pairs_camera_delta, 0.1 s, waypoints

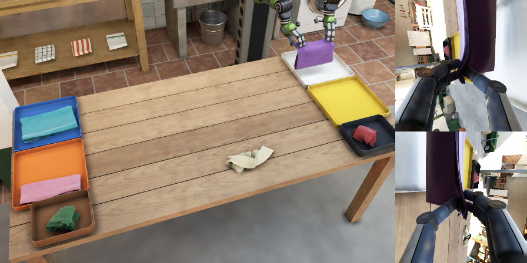R 565 -475 2032, 53 84 -12, 28 -31 -91, 2, tips 0 -8 146, 12 11 148, -12 11 148. L 740 -515 2068, -5 97 -24, 3 24 97, 0, tips 0 9 146, 12 -8 147, -12 -8 147. Base. Camera 1393, 0 -67 -74

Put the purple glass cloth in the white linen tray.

R: position x=-2 y=+0 z=+0 rotation rx=+0.0 ry=+0.1 rz=-0.1 grip=-2 thumb thumb_x=+0 thumb_y=+9 thumb_z=-4 index index_x=+0 index_y=-10 index_z=-4 middle middle_x=+0 middle_y=-10 middle_z=-4 | L: position x=-1 y=+0 z=+0 rotation rx=+0.0 ry=+0.3 rz=-0.3 thumb thumb_x=+0 thumb_y=-9 thumb_z=-3 index index_x=+0 index_y=+9 index_z=-3 middle middle_x=+0 middle_y=+7 middle_z=-3 | base forward=+13 left=+58 turn_left=-0.1
